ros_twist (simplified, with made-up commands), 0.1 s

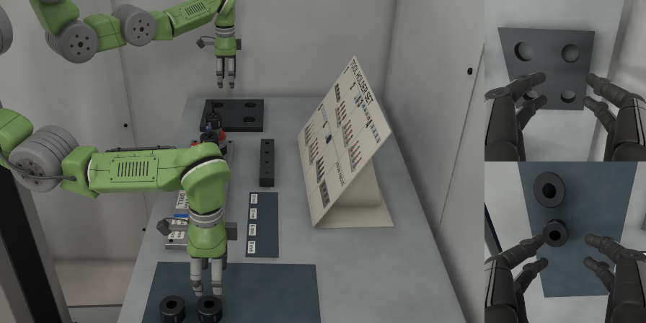R 462 -315 91, 0 1 -100, 8 100 1, 52, tips 19 -34 147, 18 34 146, -18 34 147, -18 -34 147. L 483 522 119, -1 0 -100, 5 100 0, 51, tips 18 34 147, 18 -34 147, -18 -34 147, -18 34 146. Base. Camera 532 -1003 812, 0 83 -55, 100 -1 -3

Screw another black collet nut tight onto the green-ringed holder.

right_twist: {linear: {x: -0.016, y: -0.041, z: -0.108}, angular: {x: 0.00, y: -0.01, z: 0.18}}
right_gripper: {position: 0.052}
right_thumb: {thumb_x: 0.000, thumb_y: 0.000, thumb_z: 0.000}
right_index: {index_x: 0.000, index_y: 0.000, index_z: 0.000}
right_middle: {middle_x: 0.000, middle_y: 0.000, middle_z: 0.000}
right_ring: {ring_x: 0.000, ring_y: 0.000, ring_z: 0.000}
left_twist: {linear: {x: -0.002, y: -0.003, z: 0.002}, angular: {x: 0.00, y: 0.00, z: 0.00}}
left_gripper: {position: 0.051}
left_thumb: {thumb_x: 0.000, thumb_y: 0.000, thumb_z: 0.000}
left_index: {index_x: 0.000, index_y: 0.000, index_z: 0.000}
left_middle: {middle_x: 0.000, middle_y: 0.000, middle_z: 0.000}
left_ring: {ring_x: 0.000, ring_y: 0.000, ring_z: 0.000}
cmd_vel: {linear: {x: 0.000, y: 0.000}, angular: {z: 0.00}}
